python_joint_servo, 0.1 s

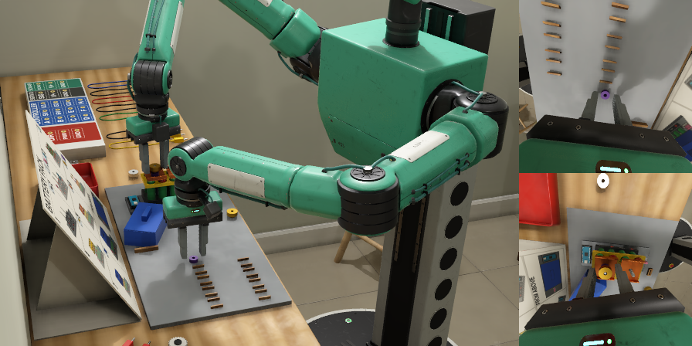R joints -43 146 31 112 121 -56 138, 539 -250 960, -1 0 -100, -100 2 1, 36. L joints 89 16 -95 89 -91 85 -35, 592 -3 886, 0 0 -100, 95 -31 0, 28. Torso joints 577. Camera 1294 1138 1767, -53 -71 -46, -81 59 3
right.servo_j([-0.750, 2.544, 0.546, 1.948, 2.118, -0.970, 2.413])
right.gripper.move(0.036)
left.servo_j([1.559, 0.286, -1.657, 1.554, -1.583, 1.479, -0.614])
left.gripper.move(0.028)
torso.move(0.577)

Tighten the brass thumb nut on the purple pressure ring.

right.servo_j([-0.776, 2.514, 0.591, 1.947, 2.080, -1.007, 2.162])
